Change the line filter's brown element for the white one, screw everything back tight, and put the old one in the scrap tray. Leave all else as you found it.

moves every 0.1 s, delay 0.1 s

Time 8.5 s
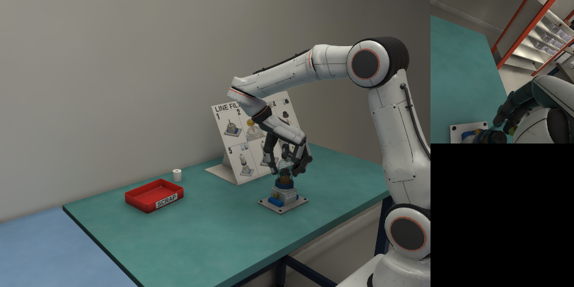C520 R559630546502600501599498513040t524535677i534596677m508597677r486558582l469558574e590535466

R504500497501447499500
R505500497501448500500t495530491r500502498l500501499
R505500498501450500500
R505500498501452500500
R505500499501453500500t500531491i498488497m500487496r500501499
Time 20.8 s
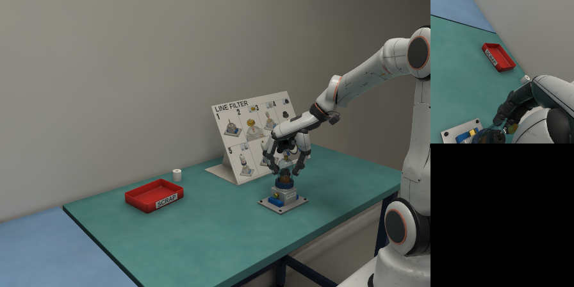C520 R559630546497600503401497515040t522536676i534598677m509597677r485561580l469559573e612528448

R499499500498474500500
hold
hold
R500499499499500501500
hold
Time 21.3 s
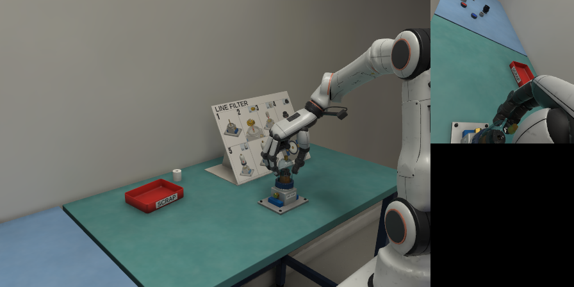C520 R559630546497600501401497484040t522536676i535598677m509597677r485561580l469559573e610530461

hold
hold
R500499499500502500500t501515496i499492498m500493498
R499499499500504500500t501500500i500499500m500499500
R500499499500505500500t500499500i500501500m500501500
R500499499500507500500t500499500i500502500m500502500
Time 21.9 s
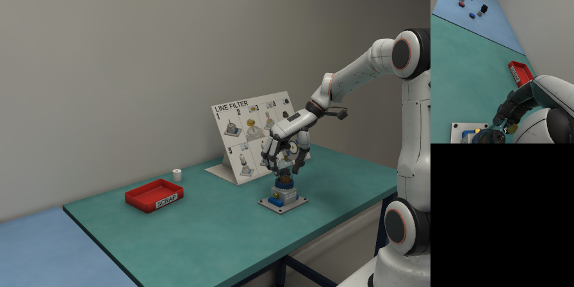C520 R559630546497600500401497487042t521535676i535598677m509597678r485561580l469559573e610530460

R501499499500519500500t501499500i500503500m500503500
R501499499500532500500t501499500i500503500m500503500
R501499498500538501500t501493500i499507500m500507500r500499502l501498503
R501499498501539501500t500492500i499505500r500497509l501497505
R501499498502536500500t500494500r500499507l501497508
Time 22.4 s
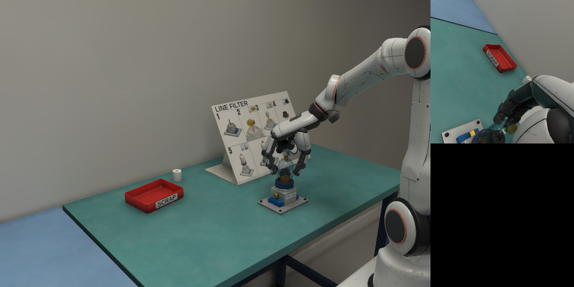C520 R559630546497600500404497528051t522531676i535603678m509602678r485561580l469559573e612528447

R501499498502531500500t500499500r500499504
R501499499501526500500m500501500r500500503l500500504
R501499499501523499500r500500503l501500503
R500499499501520499500r500500503
R500499499501518499500r500500503l501500502
